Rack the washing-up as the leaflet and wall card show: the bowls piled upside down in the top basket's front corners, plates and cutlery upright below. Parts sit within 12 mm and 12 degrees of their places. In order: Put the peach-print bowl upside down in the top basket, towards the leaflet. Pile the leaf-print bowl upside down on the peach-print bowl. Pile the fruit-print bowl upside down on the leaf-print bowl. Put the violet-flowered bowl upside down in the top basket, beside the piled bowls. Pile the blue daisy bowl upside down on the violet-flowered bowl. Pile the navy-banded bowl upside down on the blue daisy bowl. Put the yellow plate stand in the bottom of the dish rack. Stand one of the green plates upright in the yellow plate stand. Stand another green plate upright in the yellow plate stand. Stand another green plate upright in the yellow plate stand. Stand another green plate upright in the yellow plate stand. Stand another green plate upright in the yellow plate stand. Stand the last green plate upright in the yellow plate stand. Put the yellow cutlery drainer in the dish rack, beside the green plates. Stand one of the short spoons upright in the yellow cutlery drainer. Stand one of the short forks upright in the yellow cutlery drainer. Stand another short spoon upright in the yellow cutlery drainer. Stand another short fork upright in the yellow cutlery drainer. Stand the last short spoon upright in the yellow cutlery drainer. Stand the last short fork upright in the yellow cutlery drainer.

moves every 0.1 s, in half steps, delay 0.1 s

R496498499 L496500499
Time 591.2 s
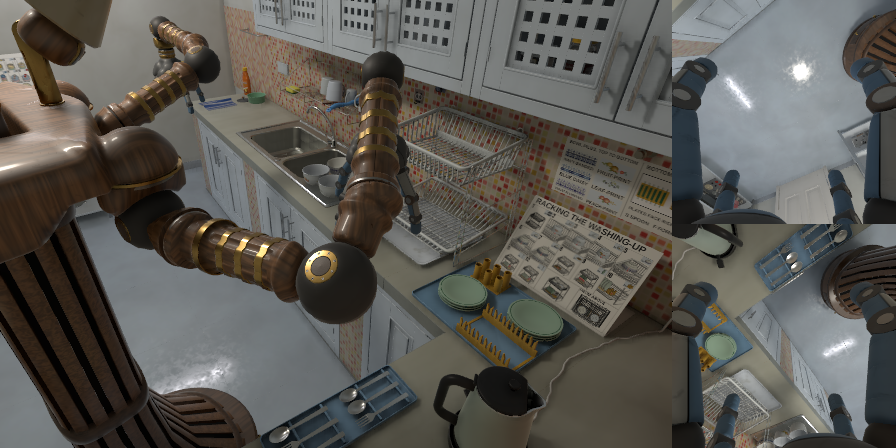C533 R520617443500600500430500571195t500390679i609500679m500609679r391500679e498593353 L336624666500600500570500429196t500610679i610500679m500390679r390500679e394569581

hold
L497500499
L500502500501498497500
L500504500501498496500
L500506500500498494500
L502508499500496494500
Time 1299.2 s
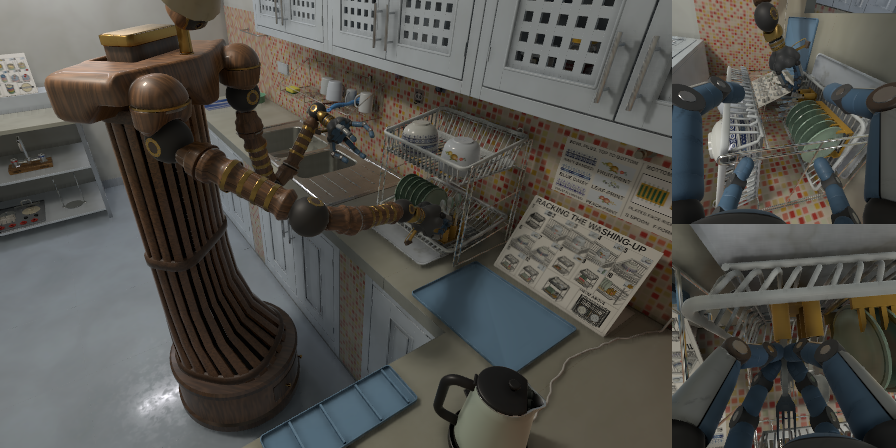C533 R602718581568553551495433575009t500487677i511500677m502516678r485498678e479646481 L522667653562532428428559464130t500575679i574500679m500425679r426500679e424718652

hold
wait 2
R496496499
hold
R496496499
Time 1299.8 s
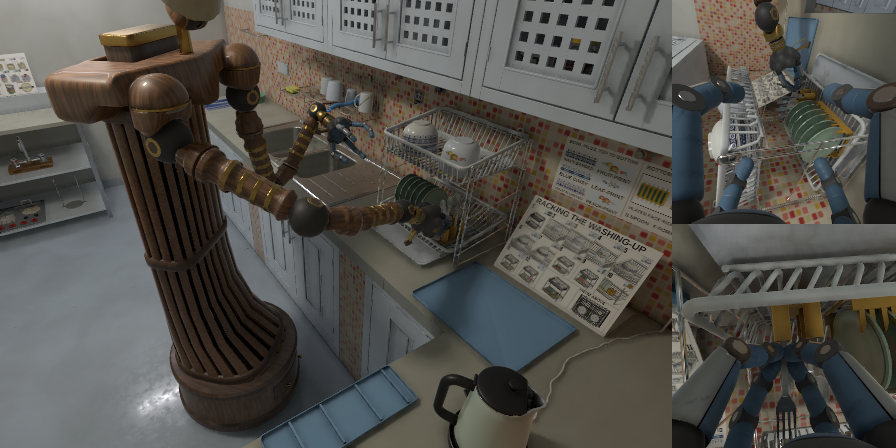C533 R602718581568553551495434575009t500487677i511500677m502516678r485498678e479646481 L522667653562532428428559464130t500575679i574500679m500425679r426500679e424718652

hold
hold
hold
hold
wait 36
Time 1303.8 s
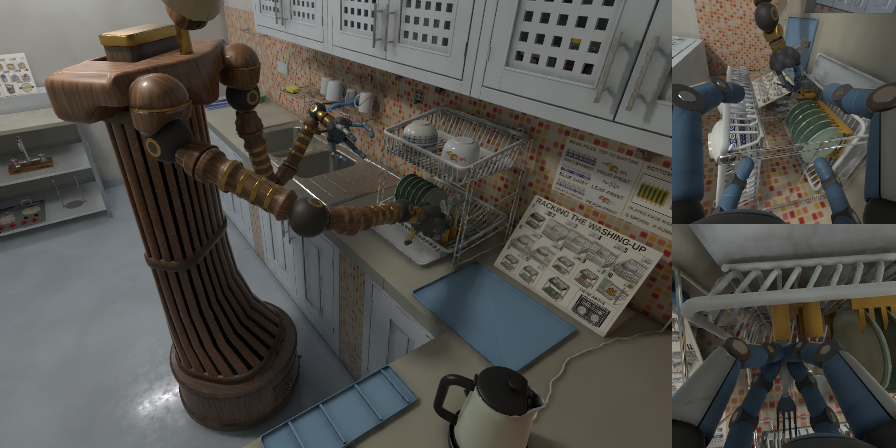C533 R602718581568553551495434575009t500487677i511500677m502516678r485498678e479646481 L522667653562532428428559464130t500575679i574500679m500425679r426500679e424718652

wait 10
Rt500497500i502500500m498499499r501502499
Rt500492501i509500501m498505500r494502500
Rt500488502i514500502m498509501r490502501
Rm498510501r490502501
hold
Rm499503501
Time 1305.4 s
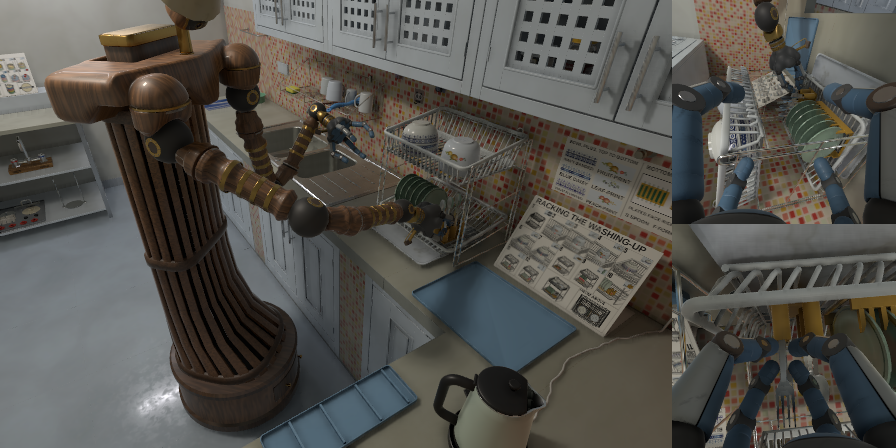C533 R602718581568553551495434575029t500475679i524500678m500524678r476500678e479646481 L521667653562532428428559464130t500575679i574500679m500425679r426500679e424718652

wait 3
R496498499
hold
R495500498
R488500491
R481498488
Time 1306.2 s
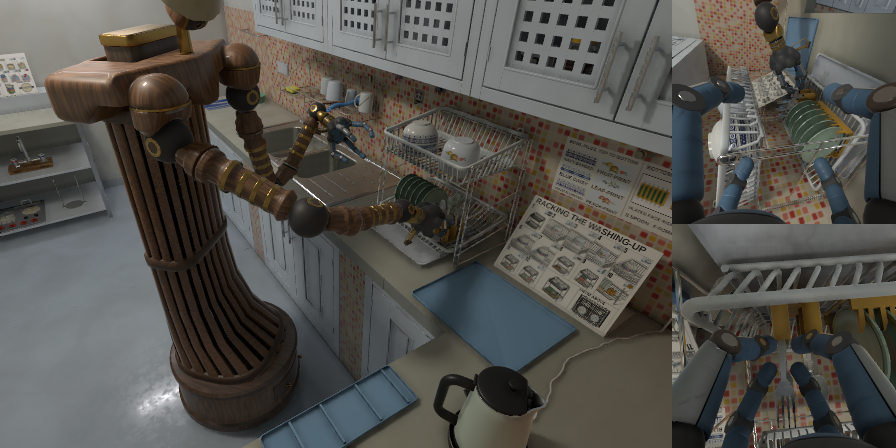C533 R602718581568553551495434575032t500474679i526500679m500526679r474500679e478647480 L522667653562532428428559464130t500575679i574500679m500425679r426500679e424718652

R478498487
R477500489
R479500489
R483498487499500498500
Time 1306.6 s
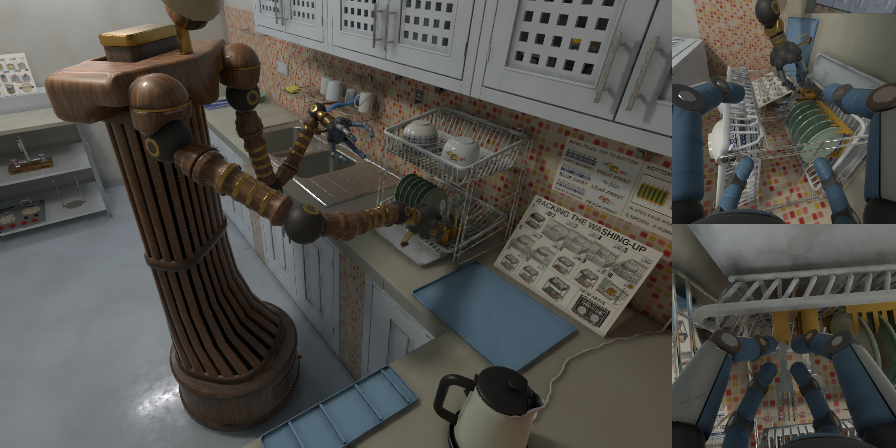C533 R597718578568553551495434575032t500474679i526500679m500526679r474500679e475650475 L521667653562532428428559464130t500575679i574500679m500425679r426500679e424718652

R487490494497500497500
R492480496492502495500
R496476499491502493500
R497480497491502493500
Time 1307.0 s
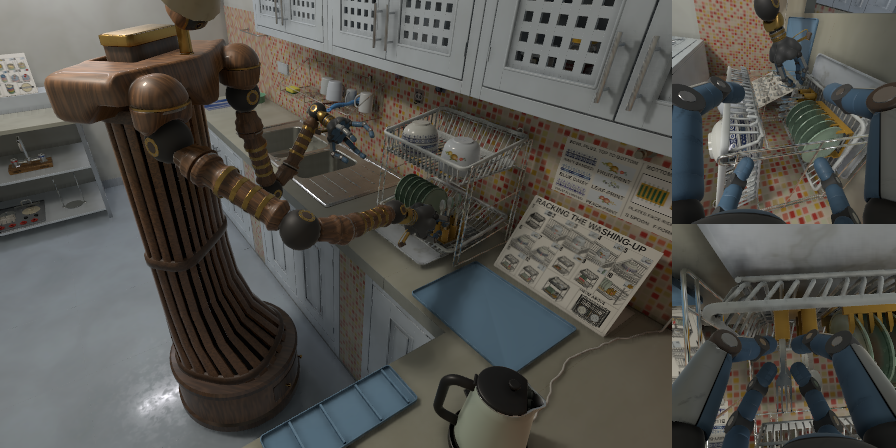C533 R595716577570553548494437577032t500474679i526500679m500526679r474500679e473652473 L522667653562532428428559464130t500575679i574500679m500425679r426500679e424718652

R497486497494500496500
hold
hold
hold
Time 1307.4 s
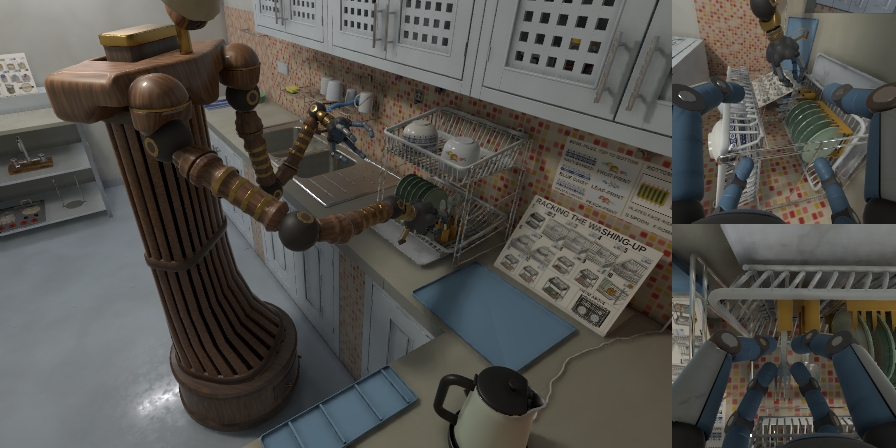C533 R595714577571553547493440580032t500474679i526500679m500526679r474500679e473652473 L522667653562532428428559464130t500575679i574500679m500425679r426500679e424718652

Rt500503500i498500500m500497500r502500500
Rt500509500i492500500m500491500r508500500
Rt500511499i489500500m500488499r511500500
Rt500506499i490500500m500494499r511500500
Rt500505500i494500500m500494500r506500500
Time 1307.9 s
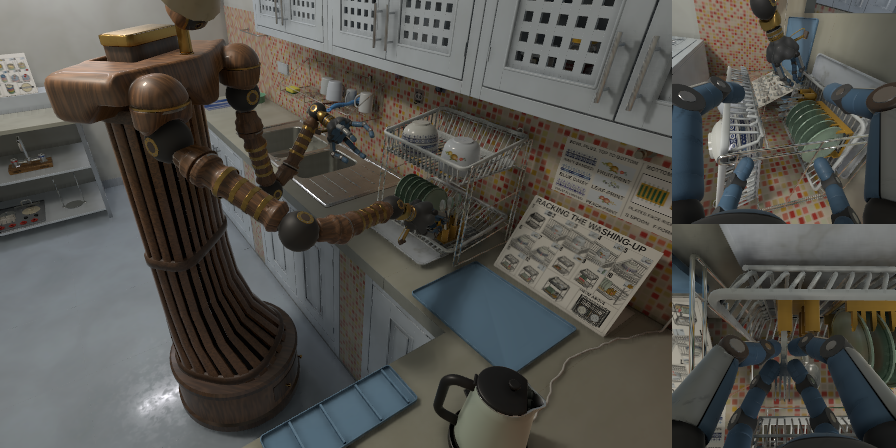C533 R595714577571553547493440579013t500484678i517500679m500516679r483500679e473652473 L521667653562532428428559464130t500575679i574500679m500425679r426500679e424718652

Rt500502499i497500498m500497498r503500498
Rt500508496i489500493m500487493r510500493
Rt500501500i499500500m500499500r501500500
hold
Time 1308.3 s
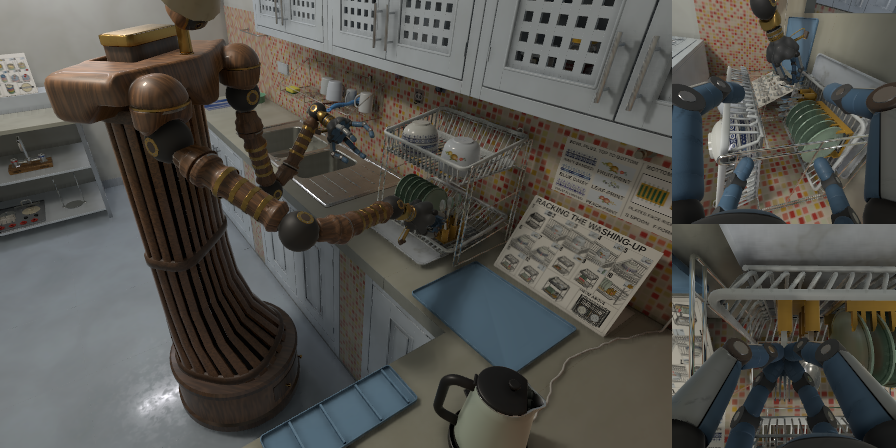C533 R595714577571553547493440579006t500487678i513500678m500513678r487500678e473652473 L521667653562532428428559464130t500575679i574500679m500425679r426500679e424718652

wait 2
R496498499
hold
R500498500
R504498501
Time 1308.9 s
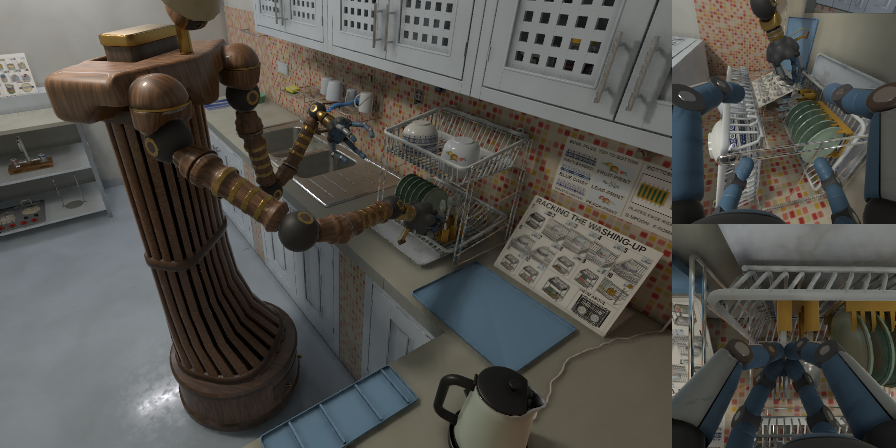C533 R595714577571553547493440579008t500486679i514500679m500514679r486500679e473652473 L521667653562532428428559464130t500575679i574500679m500425679r426500679e424718652

R507498502
R508498504
R506496504
R503496503
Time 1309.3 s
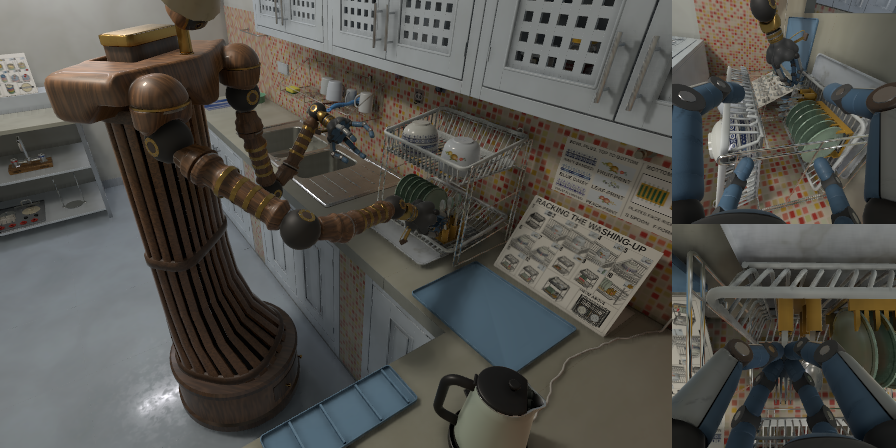C533 R597714578571553547492440579008t500486679i514500679m500514679r486500679e474651475 L522667653562532428428559464130t500575679i574500679m500425679r426500679e424718652

R507498502
R510498503
R508498505
R505496507
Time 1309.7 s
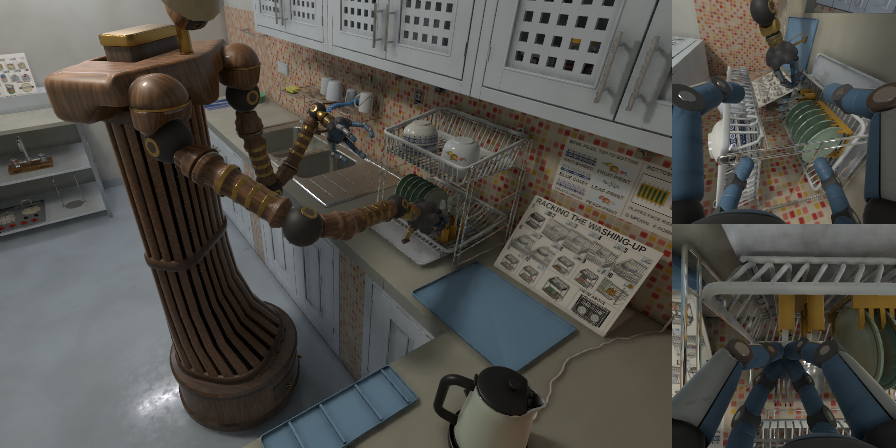C533 R600714579571553547493440579008t500486679i514500679m500514679r486500679e476650477 L521667653562532428428559464130t500575679i574500679m500425679r426500679e424718652

R502496506
R504496505
R505496507
R505496507
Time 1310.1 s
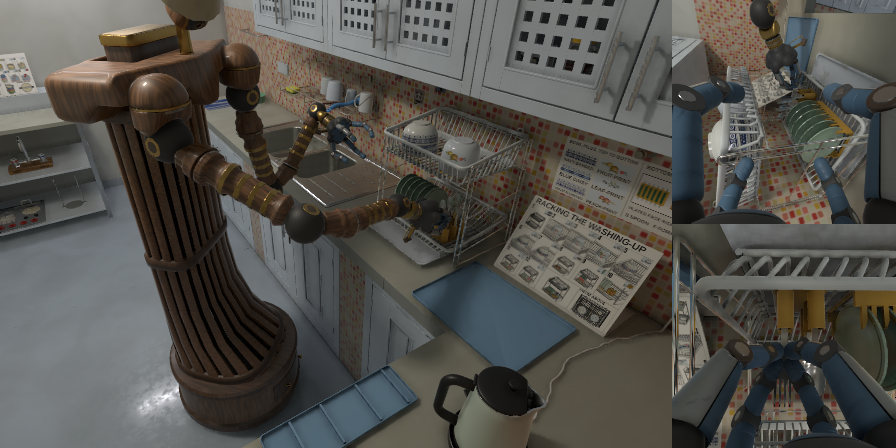C533 R601713580571553547493440579008t500486679i514500679m500514679r486500679e477649479 L521667653562532428428559464130t500575679i574500679m500425679r426500679e424718652

R502498506
R501498504
hold
hold
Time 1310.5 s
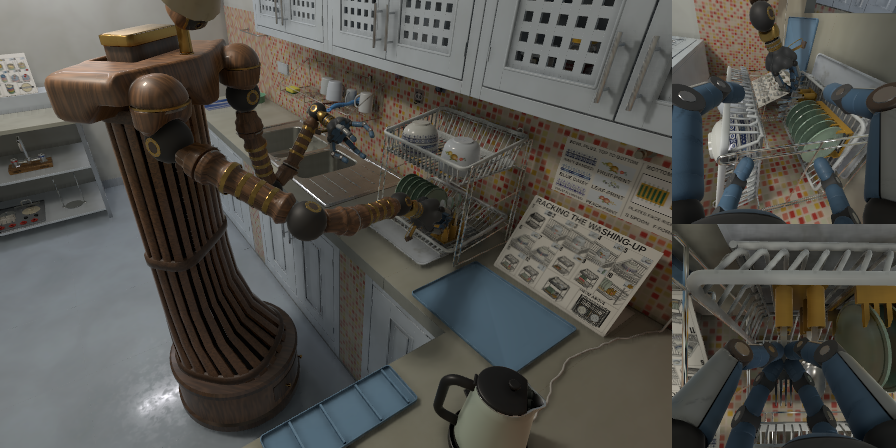C533 R603713582571553547493440579008t500486679i514500679m500514679r486500679e478649481 L522667653562532428428559464130t500575679i574500679m500425679r426500679e424718652

hold
hold
R500498500
R503498501
R503498501
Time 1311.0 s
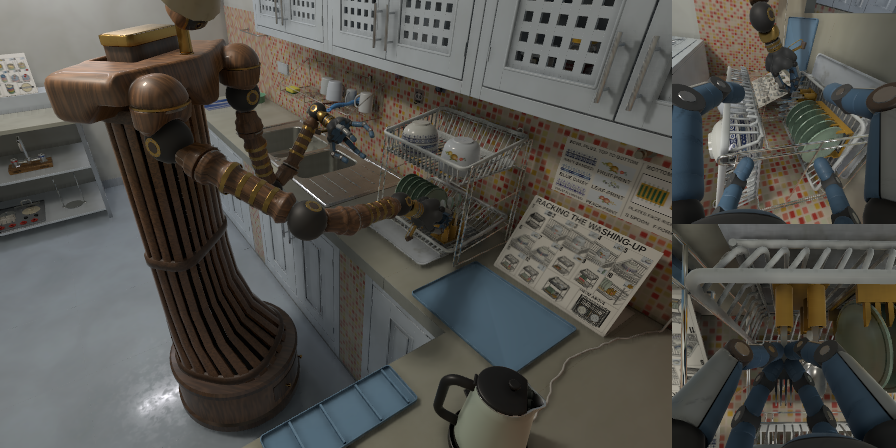C533 R603713582571553547493440579008t500486679i514500679m500514679r486500679e478649482 L521667653562532428428559464130t500575679i574500679m500425679r426500679e424718652

R503498501
R501498502
hold
R498496501
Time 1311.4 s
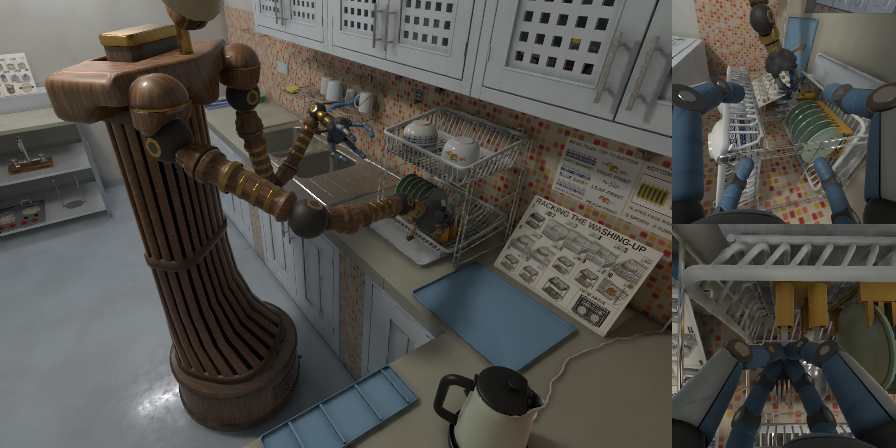C533 R604714583571553547493440579008t500486679i514500679m500514679r486500679e478649483 L522667653562532428428559464130t500575679i574500679m500425679r426500679e424718652

R500498500
R500498500
R500498500
hold
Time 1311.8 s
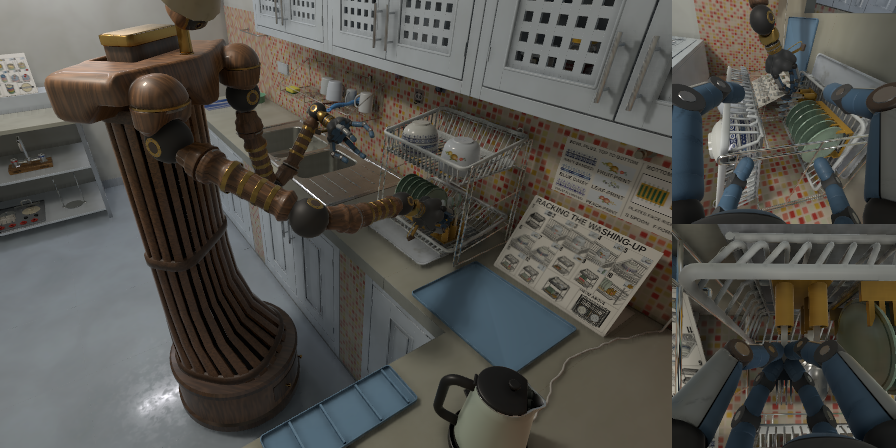C533 R605714583571553547493440579008t500486679i514500679m500514679r486500679e479648483 L522667653562532428428559464130t500575679i574500679m500425679r426500679e424718652

hold
hold
R494498496
R488498491
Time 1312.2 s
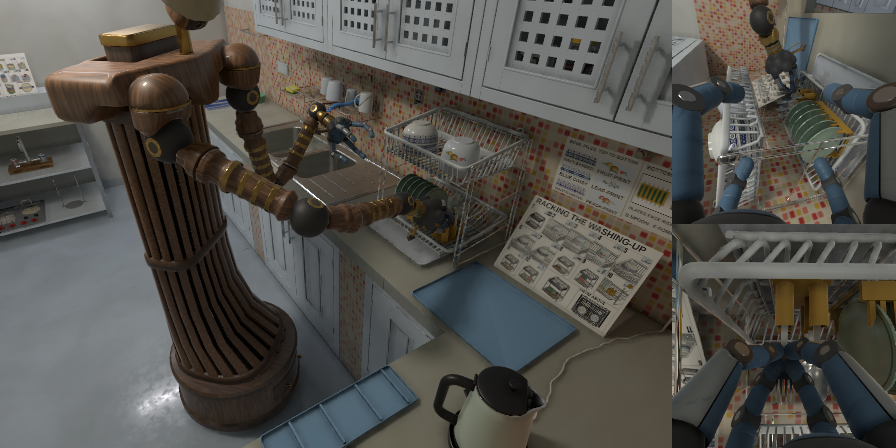C533 R604714583571553547493440580008t500486679i514500679m500514679r486500679e479648483 L522667653562532428428559464130t500575679i574500679m500425679r426500679e424718652

R477498485
R467496480
R459492475499502503500e482502462
R449488472498502505500t500497500i503500500m500502500r497500500e482496456
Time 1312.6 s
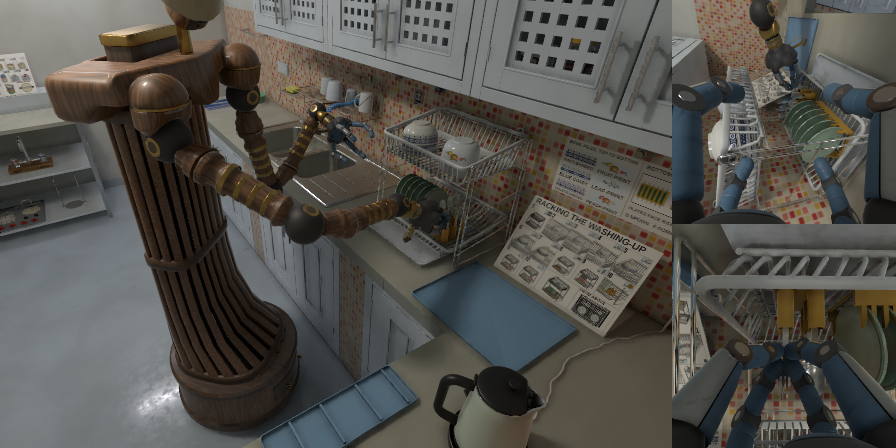C533 R598713578571553546494440580008t500486679i514500679m500514679r486500679e475650476 L521667653562532428428559464130t500575679i574500679m500425679r426500679e424718652

R443478472495506510500t500491500i509500500m500508500r492500500e486482456
R437472474492510518500t500497500i503500500m500502500r497500500
R434466477489514521500t500494500i506500500m500506500r494500500
R434462477487516524500t500498500
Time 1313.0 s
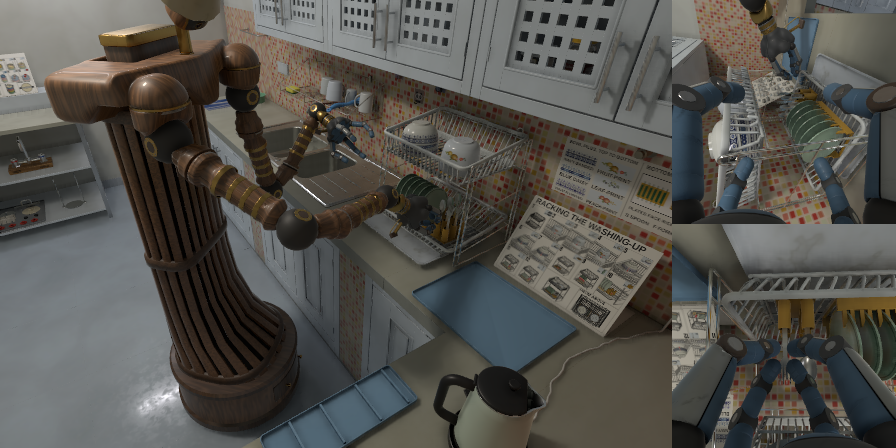C533 R585708572568563537506445583018t500481679i519500679m500518679r481500679e472646466 L521667653562531428428559464130t500575679i574500679m500425679r426500679e424718652

R434458477486516526500t500492500i508500500m500509500r492500500
R441460477486514526500t500488500i513500500m500513500r487500500e519434493
R463474486491508516500t500484500i517500500m500517500r483500500e515454499
R485490495t500482500i519500500m500519500r481500500
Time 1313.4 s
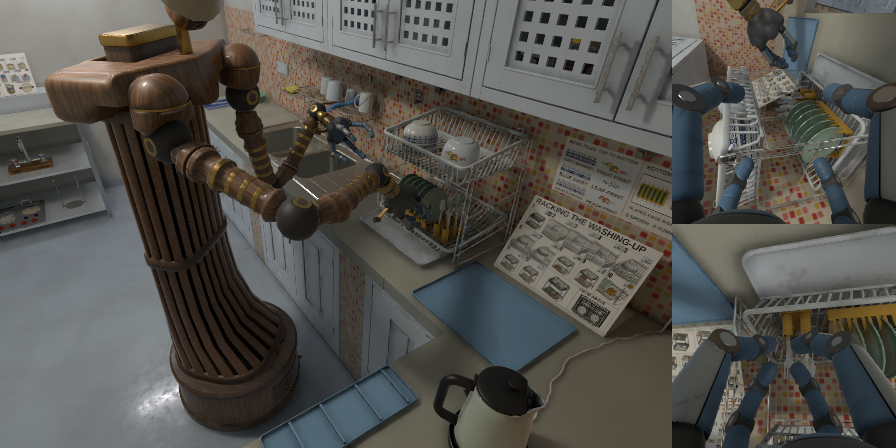C533 R573701568560576525522454586042t500468679i530500678m500530679r470500678e474635463 L521667653562531428428559464130t500575679i574500679m500425679r426500679e424718652

R497498497499502503500t500482500i519500500m500519500r481500500
R499498498t500482500i519500500m500519500r481500500
Rt500483500i518500500m500518500r482500500
hold
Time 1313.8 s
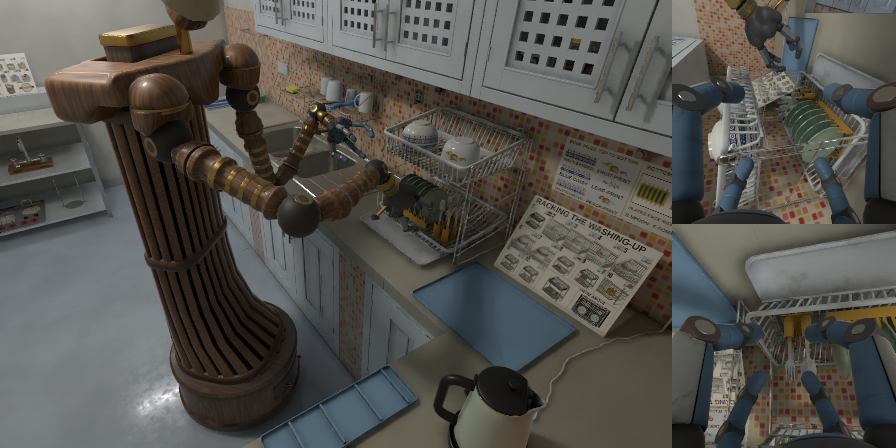C533 R573701568560577524523455586087t500446679i552500678m500552679r448500678e474634464 L522667653562532428428559464130t500575679i574500679m500425679r426500679e424718652

hold
hold
R479482478t500496500i504500500m500504500r496500500 L474498492
R458466456t500497500 L451500484
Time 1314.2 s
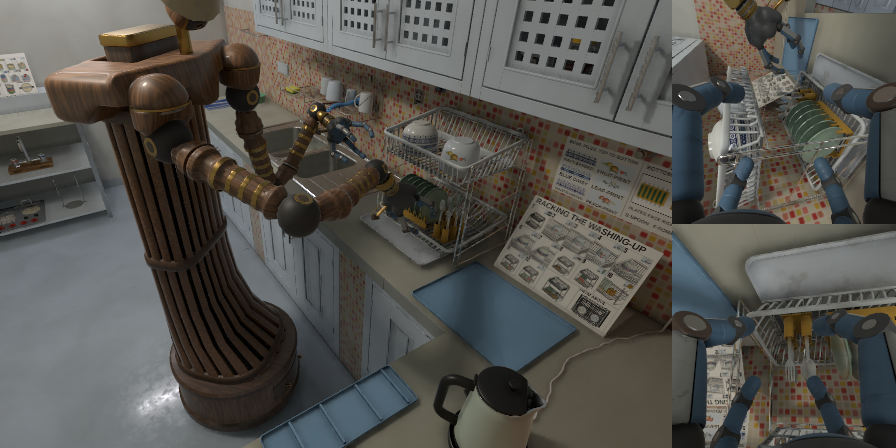C533 R571699566560577524524455586101t500440679i560500678m500560679r440500678e473634461 L520667653562532428428559464130t500575679i574500679m500425679r426500679e423718651

R448458444t500494500i507500500m500507500r493500500 L442496481
R449460446t500498500i503500500m500503500r497500500e464476443 L443496483
R451462452t500493500i507500500m500507500r493500500e466472448 L448498485
R457468458t500495500 L452500485
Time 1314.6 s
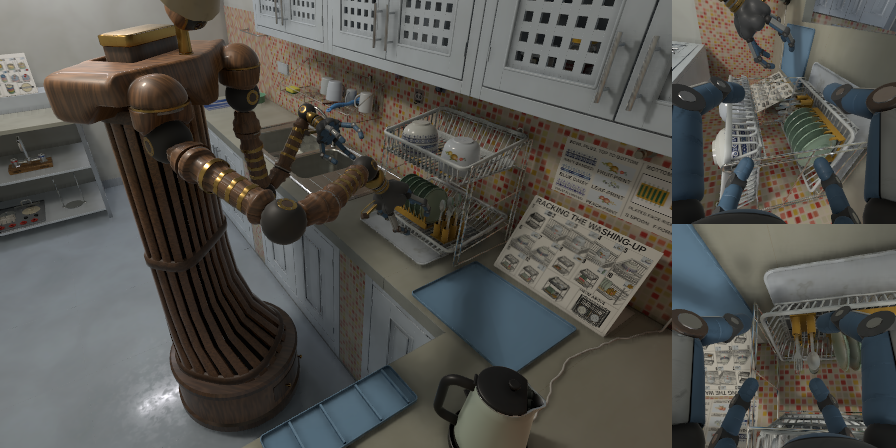C533 R560691554560576524523454586111t500435679i565500678m500565679r435500678e465629448 L507667649563532429429560463130t500575679i574500679m500425679r426500679e416719644

R474482475 L469500492
R491492493 L490500497
R498498501
hold
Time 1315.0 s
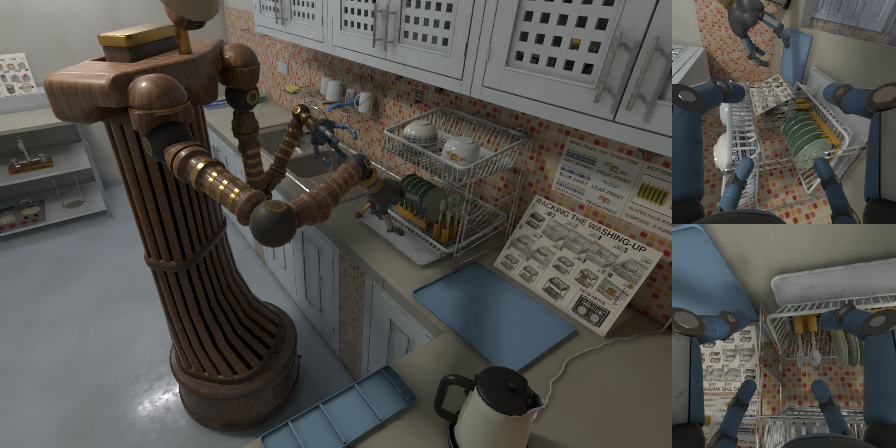C533 R557688551560576524523454586119t500431679i569500678m500569679r431500678e462628445 L504667647562532429428559464130t500575679i574500679m500425679r426500679e414719642

hold
hold
L494498502
hold
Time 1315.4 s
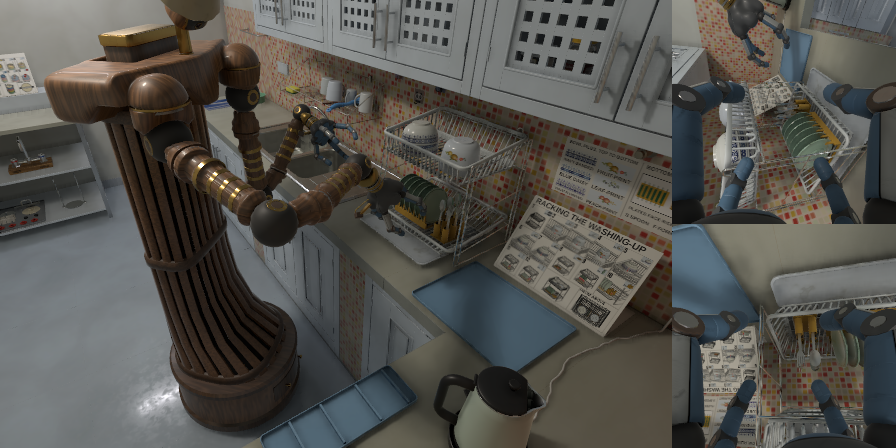C533 R557688551560577524523455586119t500431679i569500678m500569679r431500678e462628445 L504667648562532428428559464130t500575679i574500679m500425679r426500679e414719642

hold
hold
hold
hold
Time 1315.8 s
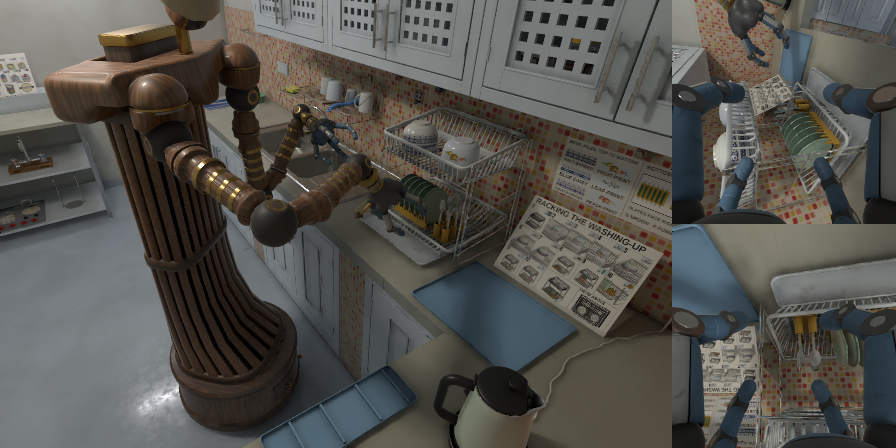C533 R557689551560577524523455586119t500431679i569500678m500569679r431500678e462628445 L504667648562532428428559464130t500575679i574500679m500425679r426500679e414719642

hold
hold
hold
hold
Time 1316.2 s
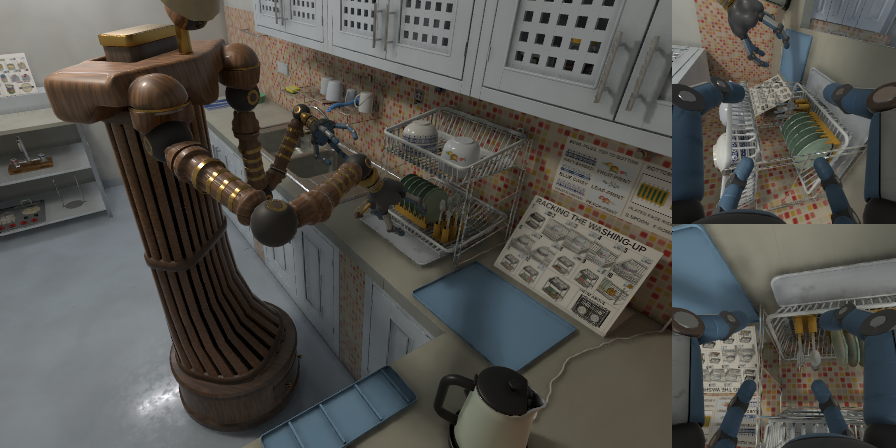C533 R557688551560577524523455586119t500431679i569500678m500569679r431500678e462628445 L504667648562532428428559464130t500575679i574500679m500425679r426500679e414719642

done
